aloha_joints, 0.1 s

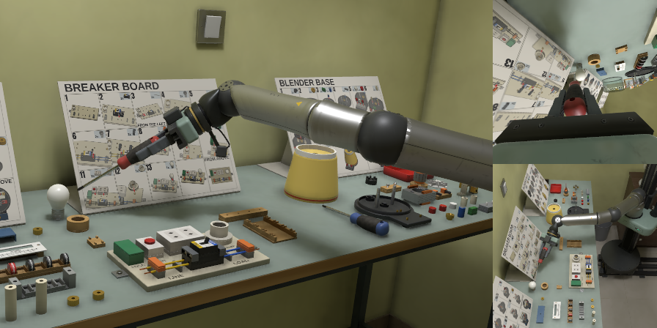R joints -8 80 -81 51 -53 -63 -70, 885 -158 147, 80 20 -56, -25 97 0, 33. Torso joints 452. Camera 601 1122 500, 5 -96 -27, -99 -7 9
[-0.133, 1.389, -1.414, 0.892, -0.917, -1.097, -1.227, 0.30, 0.452]

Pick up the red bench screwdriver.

[-0.134, 1.397, -1.411, 0.888, -0.915, -1.081, -1.222, 0.00, 0.452]
